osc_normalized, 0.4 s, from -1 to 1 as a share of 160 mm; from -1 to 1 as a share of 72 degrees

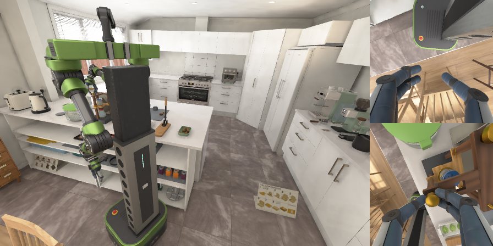R 771 -137 1228, 0 0 -100, 18 -98 0, 17, tips 0 -17 145, 12 15 146, -12 17 147. L 37 220 840, 0 0 -100, -100 0 0, 40, tips 0 29 145, 12 -28 146, -12 -28 146. Base. Camera -902 491 1675, 55 -71 -44, -78 -62 4

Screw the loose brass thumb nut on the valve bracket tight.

[-0.004, 0.002, -0.005, -0.003, 0.001, -0.598, 0.98, 0.000, 0.033, -0.020, 0.000, -0.035, -0.018, 0.000, -0.039, -0.020, 0.000, 0.000, 0.000, 0.000, 0.000, 0.000, 0.37, 0.000, 0.000, 0.000, 0.000, 0.000, 0.000, 0.000, 0.000, 0.000, 0.000, 0.000, 0.000]
